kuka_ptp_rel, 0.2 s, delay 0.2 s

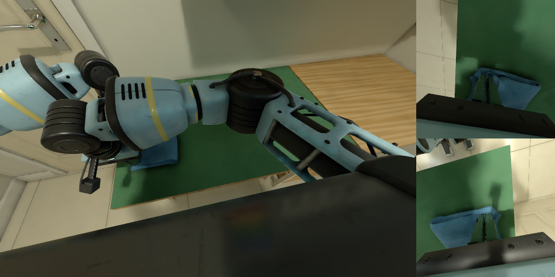R joints 116 -16 -90 80 76 -92 95, 414 176 34, 11 0 -99, 0 100 0, 4. L joints 116 35 -86 94 89 -93 -121, 532 172 34, -11 0 -99, 0 -100 0, 6. Torso joints 305. Base. Camera 212 -14 430, 51 -11 -85, -20 -98 0

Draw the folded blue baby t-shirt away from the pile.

R: PTP_REL {A1 -0.09, A2 0.04, A3 0.09, A4 0.29, A5 -0.44, A6 0.46, A7 0.25}
R: GRIP(22.9)
L: PTP_REL {A1 0.02, A2 0.21, A3 0.06, A4 -0.20, A5 0.01, A6 -0.08, A7 -0.41}
L: GRIP(21.8)
